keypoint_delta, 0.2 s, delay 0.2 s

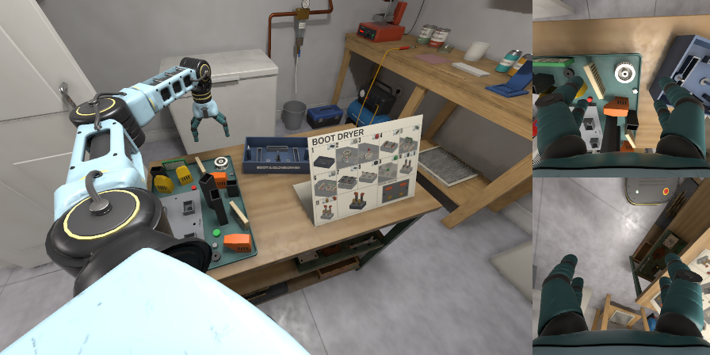R 414 290 -9, 0 100 0, -74 0 67, 112, tips 19 -66 131, 19 66 131, -19 66 131, -19 -66 131. L -209 437 618, 0 100 0, 97 0 26, 99, tips 19 58 131, 19 -58 131, -19 -58 131, -19 58 131. Base. Head 42 48. Camera 603, 0 75 67, 100 0 0

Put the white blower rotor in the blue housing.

R500500500500500500500500500 L505526498479501493523501505t500488500i500512500m500512500r500488500 B500500500
